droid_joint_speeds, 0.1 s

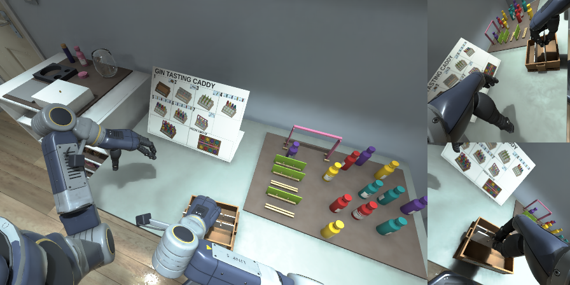R joints -40 14 -37 100 -34 -108 79, 305 72 107, 7 -1 -100, 97 -25 7, 0, tips 15 39 125, 24 51 126, 6 53 125, -11 43 56, -22 42 51. L joints 43 29 -13 97 50 -115 -65, 428 300 183, 0 0 -100, -50 87 0, 96, tips 15 12 123, 21 -106 124, 4 -106 125, -13 -107 122, -28 -104 102. Torso joints 635. Base. Camera 108 11 710, 63 8 -78, 12 -99 0

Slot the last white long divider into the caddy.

[-0.01, -0.03, -0.01, -0.03, -0.01, 0.04, 0.04, 1.00, 0.000, 0.000, 0.000, 0.000, 0.000, 0.000, 0.000, 0.000, 0.000, 0.000, 0.000, 0.000, 0.000, 0.000, 0.000, 0.00, 0.00, 0.00, 0.00, 0.00, 0.00, 0.00, 0.00, 0.000, 0.000, 0.000, 0.000, 0.000, 0.000, 0.000, 0.000, 0.000, 0.000, 0.000, 0.000, 0.000, 0.000, 0.000, 0.000, 0.000, 0.000, 0.00]
